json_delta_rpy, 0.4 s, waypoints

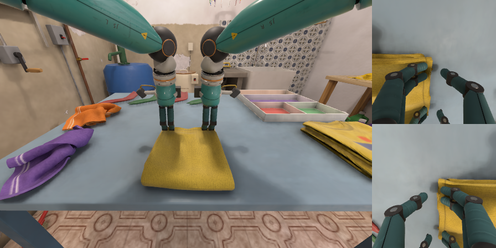R 607 -71 32, 22 -1 -98, -98 0 -22, 25, tips 0 -21 145, 12 21 146, -12 20 147. L 606 56 33, 22 0 -98, 98 0 22, 25, tips 0 21 145, 12 -21 146, -12 -21 146. Base. Head 0 29. Camera 199 0 249, 88 0 -48, 0 -100 0

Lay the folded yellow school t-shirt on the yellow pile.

{"right": {"position": {"x": 7.1, "y": -7.2, "z": 27.5}, "rotation": {"roll": 0.0, "pitch": -0.7, "yaw": 0.0}, "grip": 0.30, "thumb": {"thumb_x": 0.0, "thumb_y": -7.6, "thumb_z": 0.0}, "index": {"index_x": 0.0, "index_y": 7.2, "index_z": 0.0}, "middle": {"middle_x": 0.0, "middle_y": 7.3, "middle_z": 0.1}}, "left": {"position": {"x": 7.4, "y": 7.0, "z": 29.4}, "rotation": {"roll": -0.1, "pitch": -0.5, "yaw": 0.0}, "grip": 0.30, "thumb": {"thumb_x": 0.0, "thumb_y": 7.7, "thumb_z": 0.0}, "index": {"index_x": 0.0, "index_y": -7.3, "index_z": 0.1}, "middle": {"middle_x": 0.0, "middle_y": -7.3, "middle_z": 0.1}}, "base": {"forward": -0.6, "left": 0.0, "turn_left": 0.0}}
